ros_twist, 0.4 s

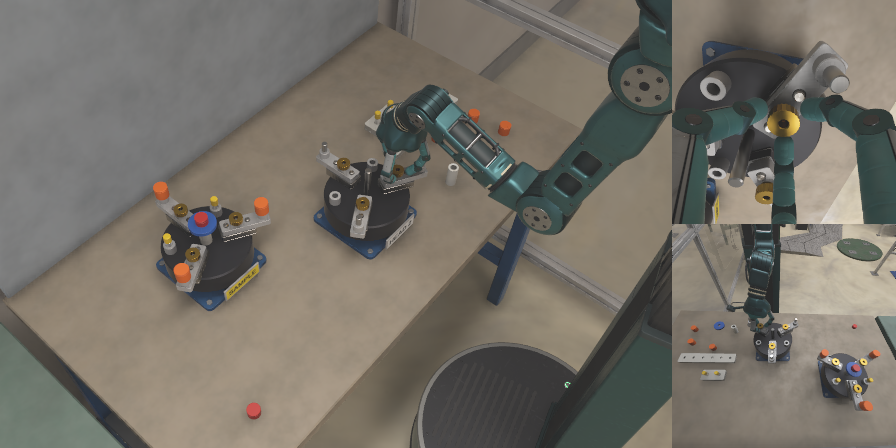R 456 -90 137, 0 0 -100, -85 53 0, 33, tips 0 -25 153, 21 12 152, -21 12 152. Camera 120 824 1221, 28 -53 -80, -88 -47 1

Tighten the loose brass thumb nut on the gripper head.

twist: {linear: {x: 0.000, y: 0.000, z: 0.000}, angular: {x: 0.00, y: 0.00, z: 0.00}}
gripper: {position: 0.022}
thumb: {thumb_x: 0.000, thumb_y: 0.013, thumb_z: 0.002}
index: {index_x: -0.011, index_y: -0.005, index_z: 0.000}
middle: {middle_x: 0.013, middle_y: -0.007, middle_z: 0.001}
